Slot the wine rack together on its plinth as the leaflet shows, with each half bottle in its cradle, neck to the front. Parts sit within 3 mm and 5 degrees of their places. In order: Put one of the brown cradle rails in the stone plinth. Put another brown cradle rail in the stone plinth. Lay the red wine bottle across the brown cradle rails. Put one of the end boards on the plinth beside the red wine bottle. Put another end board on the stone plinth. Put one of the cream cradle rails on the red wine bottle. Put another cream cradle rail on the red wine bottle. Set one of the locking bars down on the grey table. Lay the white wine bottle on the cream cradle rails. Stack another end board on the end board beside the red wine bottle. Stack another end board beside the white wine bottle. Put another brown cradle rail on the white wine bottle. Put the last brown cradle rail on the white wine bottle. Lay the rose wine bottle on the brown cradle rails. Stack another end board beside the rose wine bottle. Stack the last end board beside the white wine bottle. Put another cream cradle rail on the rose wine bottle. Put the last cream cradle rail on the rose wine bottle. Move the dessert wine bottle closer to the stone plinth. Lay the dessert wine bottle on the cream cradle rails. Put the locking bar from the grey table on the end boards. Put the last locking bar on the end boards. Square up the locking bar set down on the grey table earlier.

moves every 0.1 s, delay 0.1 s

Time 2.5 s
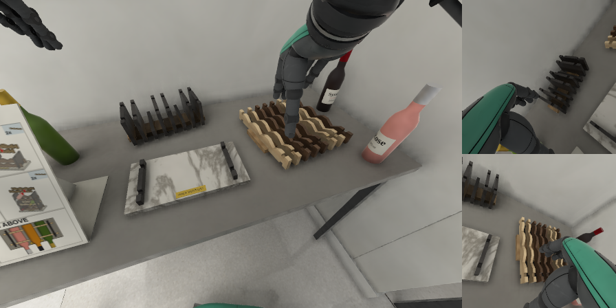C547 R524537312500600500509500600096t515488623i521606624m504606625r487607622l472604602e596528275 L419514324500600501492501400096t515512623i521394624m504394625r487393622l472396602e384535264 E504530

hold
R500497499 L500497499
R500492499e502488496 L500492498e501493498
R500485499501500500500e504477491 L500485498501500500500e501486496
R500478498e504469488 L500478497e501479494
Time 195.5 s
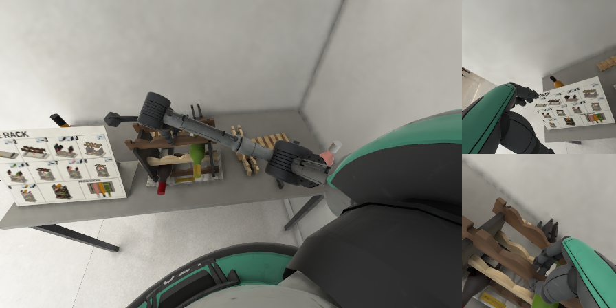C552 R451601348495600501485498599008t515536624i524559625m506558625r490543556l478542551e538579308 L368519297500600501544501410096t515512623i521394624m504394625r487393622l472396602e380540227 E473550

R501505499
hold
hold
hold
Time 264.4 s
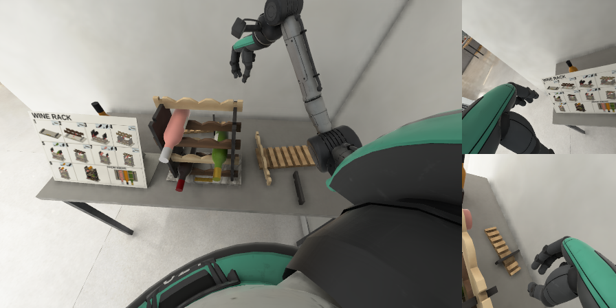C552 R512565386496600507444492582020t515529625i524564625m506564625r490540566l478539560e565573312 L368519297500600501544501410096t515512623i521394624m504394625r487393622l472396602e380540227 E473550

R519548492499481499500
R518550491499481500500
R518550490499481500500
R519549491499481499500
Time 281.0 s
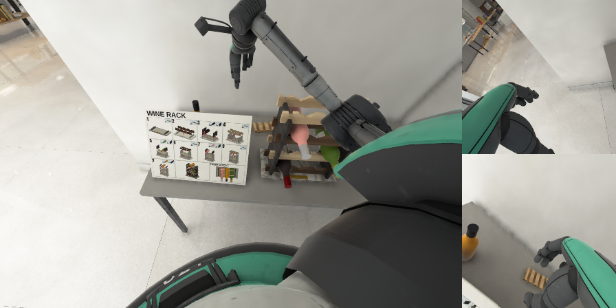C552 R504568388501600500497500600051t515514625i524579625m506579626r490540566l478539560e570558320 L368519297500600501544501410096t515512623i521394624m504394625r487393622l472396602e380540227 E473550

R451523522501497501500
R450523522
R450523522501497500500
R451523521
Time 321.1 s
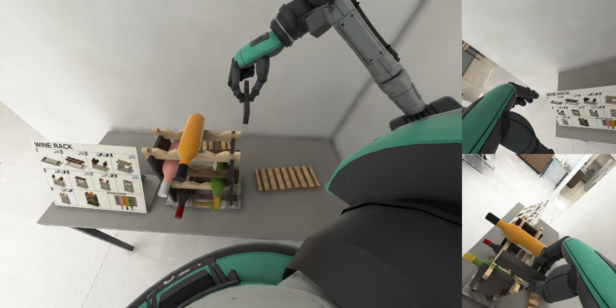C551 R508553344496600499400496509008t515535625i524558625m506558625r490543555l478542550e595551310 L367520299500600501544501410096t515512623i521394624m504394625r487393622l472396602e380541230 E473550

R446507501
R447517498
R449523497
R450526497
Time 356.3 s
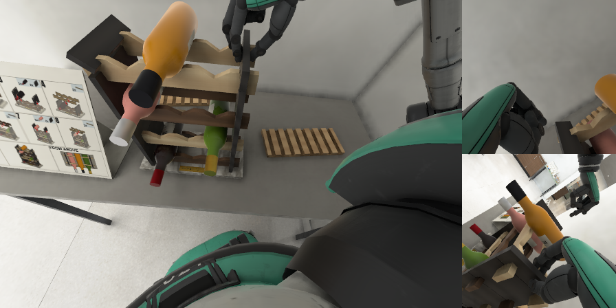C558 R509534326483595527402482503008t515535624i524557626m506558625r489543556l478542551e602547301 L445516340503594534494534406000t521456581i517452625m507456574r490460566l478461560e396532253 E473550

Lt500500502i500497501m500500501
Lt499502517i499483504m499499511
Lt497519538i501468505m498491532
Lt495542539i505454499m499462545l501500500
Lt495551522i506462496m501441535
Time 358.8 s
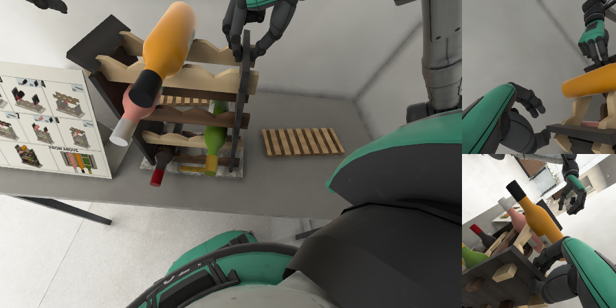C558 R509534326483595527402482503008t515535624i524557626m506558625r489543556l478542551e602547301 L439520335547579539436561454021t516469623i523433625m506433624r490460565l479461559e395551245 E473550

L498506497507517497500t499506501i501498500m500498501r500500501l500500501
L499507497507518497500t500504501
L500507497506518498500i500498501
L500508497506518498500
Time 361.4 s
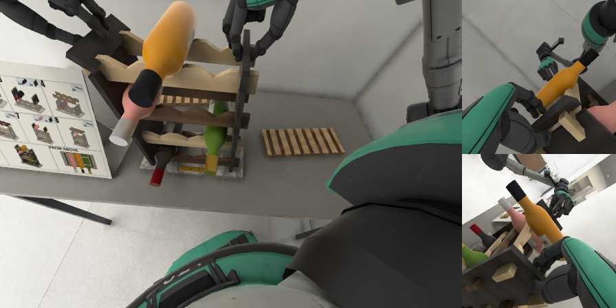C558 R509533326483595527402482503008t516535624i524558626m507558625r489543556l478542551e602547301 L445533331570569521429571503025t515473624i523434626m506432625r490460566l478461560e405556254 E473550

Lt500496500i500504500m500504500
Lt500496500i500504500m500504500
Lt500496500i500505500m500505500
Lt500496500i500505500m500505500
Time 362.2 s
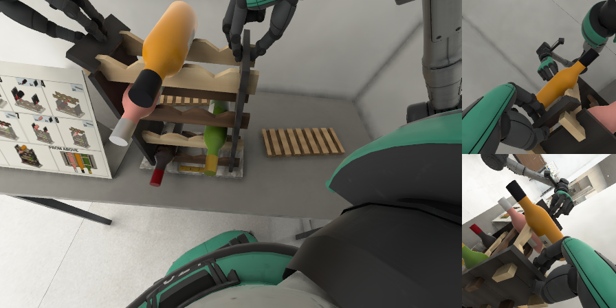C558 R509533326483595527402482503008t516535624i524558626m507558625r489543556l478542551e602547301 L445532331570569521429571503010t515467625i524442625m506442626r490460566l478461560e405556254 E473550

L500493500t501488497m500504498
L500492499m500505498r500500497l501499497
L500491499r500500497
L501490500500500504500t501490497l500500498
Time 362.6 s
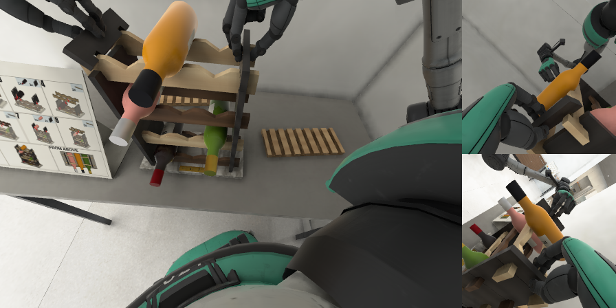C558 R509533326483595527402482503008t516535624i524558626m507558625r489543556l478542551e602547301 L445530331570569520429571503008t515465624i524443626m506442625r490460563l479460556e405555254 E473550

L502491500501500511500r500500497l500500498
L504493499501500517500
L504494499502500520500r500499497l500499498
L504494499502500520500
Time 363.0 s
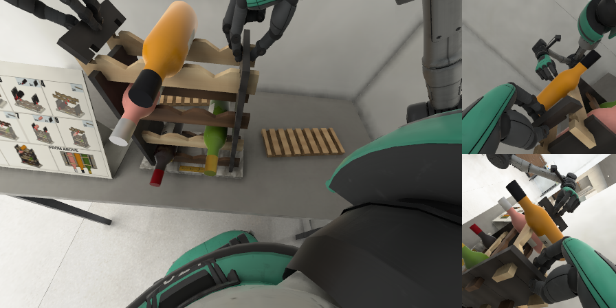C558 R509533326483595527402482503008t516535624i524558626m507558625r489543556l478542551e602547301 L446527331560577521420560504008t515465624i524443626m507442625r490460559l479460554e404549256 E473550

L503493500501500520500
L504493499501500520500t502490497r500499498l500499498
L504494499502500519500
L505494499502500519500
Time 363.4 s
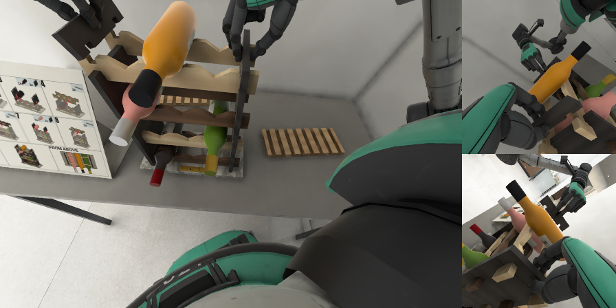C558 R509533326483595527402482503008t516535624i524558626m507558625r489543556l478542551e602547301 L446526331535591523406535505008t515465624i524443626m507442625r490459557l478459552e404539259 E473550

L505494499501500519500r499499499
L505494500501500520500
L504495499502500520500
L503496499502500515500
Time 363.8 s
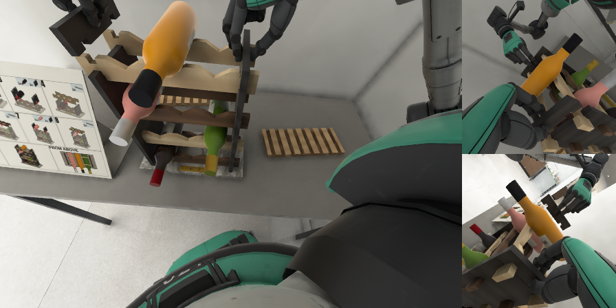C558 R509533326483595527402482503008t516535624i524558626m507558625r489543556l478542551e602547301 L447524331508596525400507506008t515465625i524443626m507442625r490458556l478458551e405531261 E473550

L502497499501500507500
L500499500500500502500e499495499
L500500500
hold
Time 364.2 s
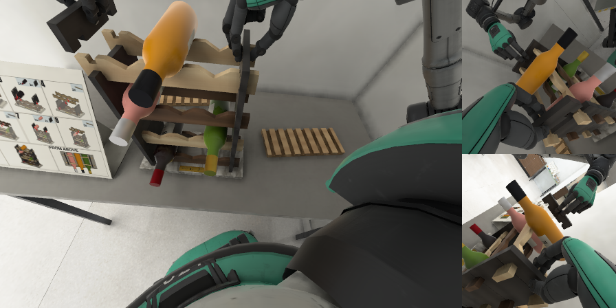C558 R509533326483595527402482503008t516535624i524558626m507558625r489543556l478542551e602547301 L447523330495596527400493506008t515465625i524443626m507442625r489458556l478458551e406526262 E473550

hold
hold
hold
L501499500
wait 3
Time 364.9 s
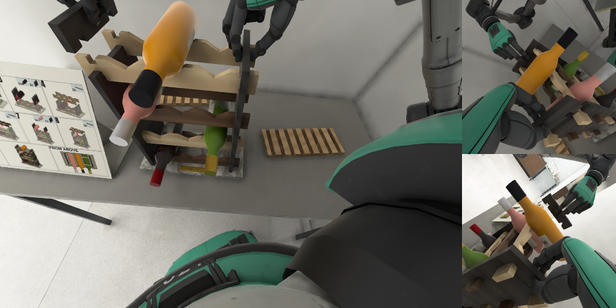C558 R509533326483595527402482503008t516535624i524558626m507558625r489543556l478542551e602547301 L448523331495596527400493506008t515465625i524443626m507442625r489458556l478458551e406526262 E473550

L500505500498499495500
L500509500496498491500
L499508500497498492500
hold
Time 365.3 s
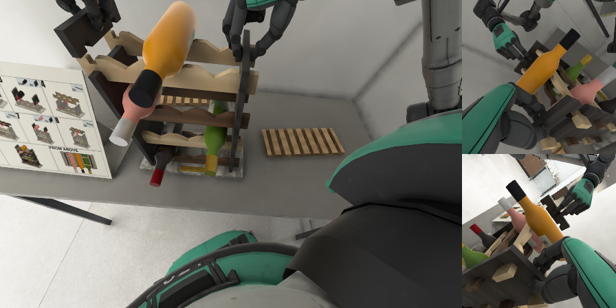C558 R509533326483595527402482503008t516535624i524558626m507558625r489543556l478542551e602547301 L448525330502597523400501504008t515465625i524443626m507442625r489458556l478458551e405529262 E473550

hold
hold
L501505500
L501510500500501501500i498507497r500499500
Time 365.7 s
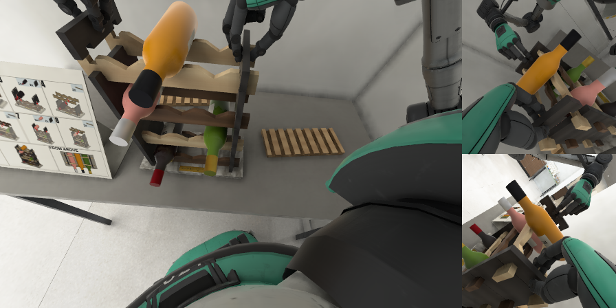C558 R509533326483595527402482503008t516535624i524558626m507558625r489543556l478542551e602547301 L448526330504597523400503504008t515465625i524443626m507442625r489458556l478458551e405530261 E473550

L500512500
L500510500
L501509500
L501508499
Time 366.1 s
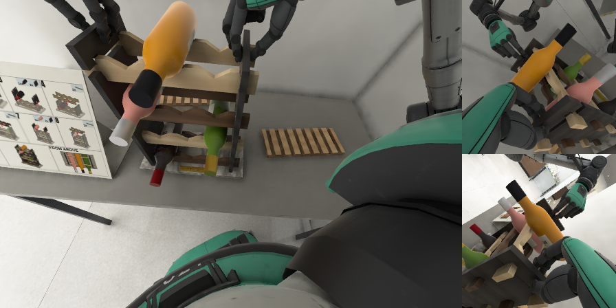C558 R509533326483595527402482503008t516535624i524558626m507558625r489543556l478542551e602547301 L448530331503597523400502504008t515465625i523443626m507442625r490457556l478458551e405533261 E473550

L501506499
L500504499
hold
hold
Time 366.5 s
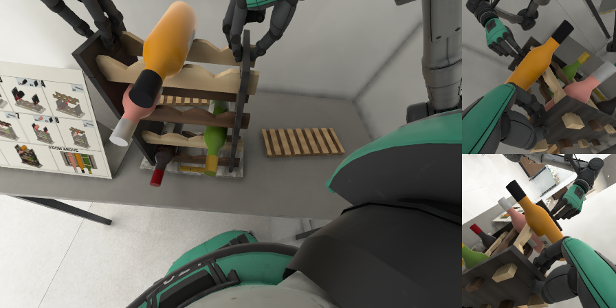C558 R509533326483595527402482503008t516535624i524558626m507558625r489543556l478542551e602547301 L448533330503597523400502504008t515466625i523443626m507443625r490457556l478458551e404534260 E473550

hold
Rt500505498i499497499m500498499 Lt501495499i500503499m500502499
Rt500499500i500499500m500499500 Lt499500500i500501500m500501500
Ri500501500m500501500 Lt500501500i500499500m500499500
Rt500499500i500502500m500502500 Lt500501500i499498500m500498500
Rt500498500i500502500m500503500 Lt500502500i500498500m500497500
Rt500497500i500503500m500503500 Lt500502500i500497500m500497500
Rt500492500i500509499m500508500r500498504l501498502 Lt500508500i500491500m500492500r500502504l500501503
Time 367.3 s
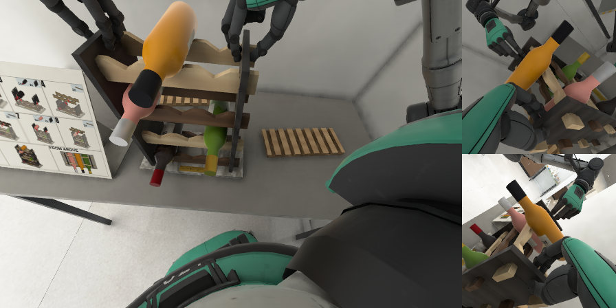C558 R509534326483595527402482503014t515532624i524560626m507561625r489543556l478542551e602547301 L448533330503597523400502504013t515469625i523441626m507440625r490457556l478458551e404535260 E473550

Rt500489500i500512499m500511500r500499503l500499503 Lt500511500i500487500m500488500r500501503
Rt500492500r500498507l501498506 Lt500508500r500502506l501502506
Ri499504500r500500504l500500504 Lr500500504l501501503
Rr500500503l500500502 Lr500500504l500500503
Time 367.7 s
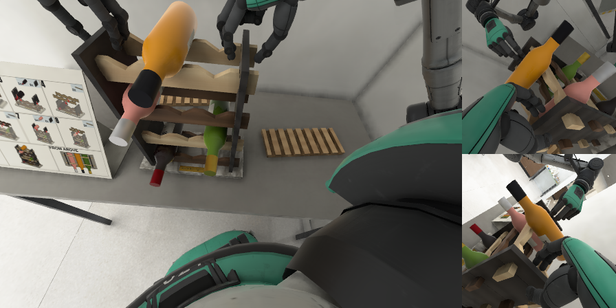C558 R509534326483595527402482503035t515522624i524572625m507572625r490541562l478540556e602547301 L448533330503597523400502504035t515478625i523428626m507428625r490459561l478460556e404535260 E473550

Rr500500502l500500502 Lr500500502l500500502
Lr500500502
Rr500500502 Lr500500502
R500495500l501500501 L500495500l501500501
R500486500r500499501 L500487500r500501501
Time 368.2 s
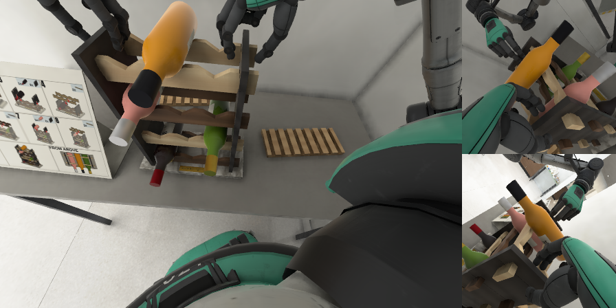C558 R509533326483595527402482503036t515521624i523572625m507573625r490541565l478540558e602547301 L448533330503597523400502504037t514479625i523428626m507427625r490459565l478460558e404535260 E473550

R500477499 L501478500r500501501
R500471499r500499501l500499501 L500471500l500501501
R508475500 L492474498
R522485502 L478484496e491484492
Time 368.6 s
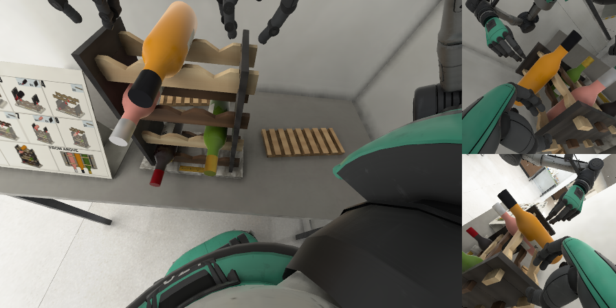C558 R509524325483595527402482503036t515522624i523572625m507573625r490540566l478539560e601540304 L448523330503597523400502505037t514479625i523428626m507427625r490460566l479461560e406529262 E473550

R536493503500499500500e512511485 L464493494e483487485
R544494503e504522489 L455494492e481487482
R548495504 L452494491e483487481
R548495505 L452494492e486485483
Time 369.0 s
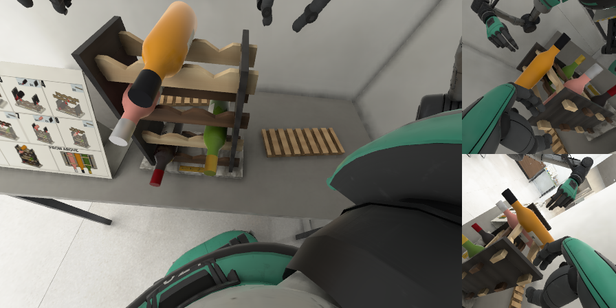C558 R525520327482595527402481502036t515522624i523572625m507573625r490540566l478539560e603544301 L432519328503597523400502505037t514479625i523428626m507427625r490460566l478461560e401523258 E473550

R542496504e504510491 L458495493e489486486
R534497502e510502488 L467496494e494490490
R522497501e510498490 L479497495
R510498500 L491498498
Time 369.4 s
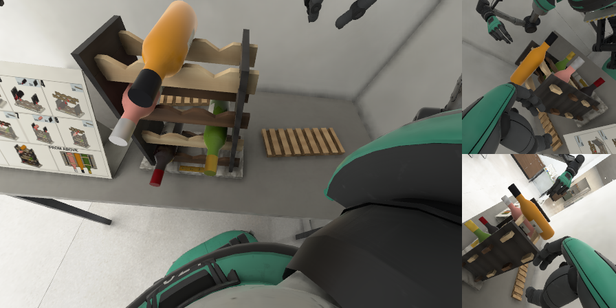C558 R541519328483595527402481502036t515522624i523572625m507573625r490540566l478539560e604550297 L417518325503597523400502505037t514479625i523428626m507427625r490460566l478461560e396518252 E473550

hold
hold
L500500500
hold
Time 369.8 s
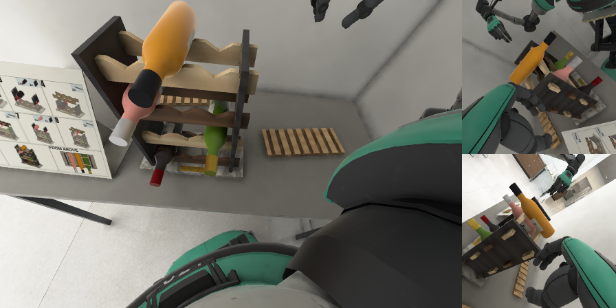C558 R542518328484595527402482502036t515522624i523572625m507573625r490540566l478539560e605550296 L415518325503597523400502505037t514479625i523428626m507427625r490460566l478461560e396517251 E473550

hold
R500499500
R500499500
hold
hold
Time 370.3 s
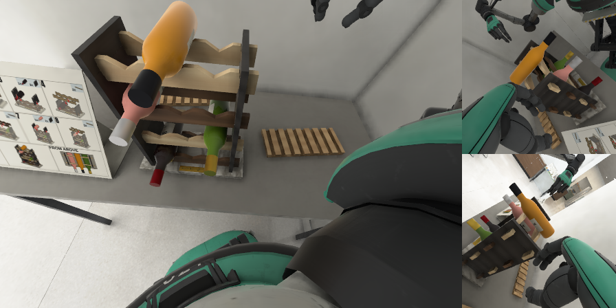C558 R542518328484595527402482503036t515522624i523572625m507573625r490540566l478539560e605549296 L415518325503597523400502505037t514479625i523428626m507427625r490460566l478461560e396517251 E473550

hold
hold
hold
hold
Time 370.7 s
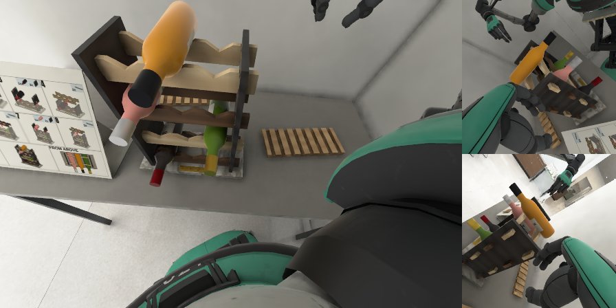C558 R542518328484595527402482503036t515522624i523572625m507573625r490540566l478539560e605549296 L415518325503597523400502505037t514479625i523428626m507427625r490460566l478461560e396517251 E473550

hold
hold
hold
hold
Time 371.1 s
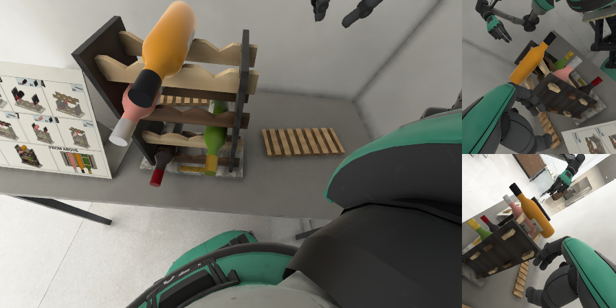C558 R542518328484595527402482503036t515522624i523572625m507573625r490540566l478539560e605549296 L415518325503597523400502505037t514479625i523428626m507427625r490460566l478461560e396517251 E473550

done
